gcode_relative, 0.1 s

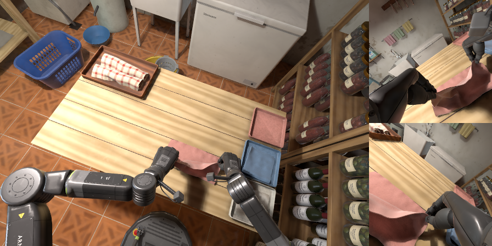R 588 -96 65, 4 9 -99, 99 13 5, 0, tips 14 41 125, 21 50 126, 4 50 125, -12 47 121, -27 49 109. L 515 104 136, 23 -12 -97, -97 6 -24, 0, tips 15 -41 126, 22 -49 125, 4 -48 126, -13 -47 122, -27 -49 110. Base. Camera 377 81 858, 39 5 -92, 35 -93 9

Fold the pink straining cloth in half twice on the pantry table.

T1 G91 G1 X-5.8 Y-0.8 Z6.2 A0.4 B-1.2 C-0.8 S0.0
T2 G91 G1 X-0.7 Y2.9 Z0.8 A-0.1 B-0.2 C0.0 S0.0
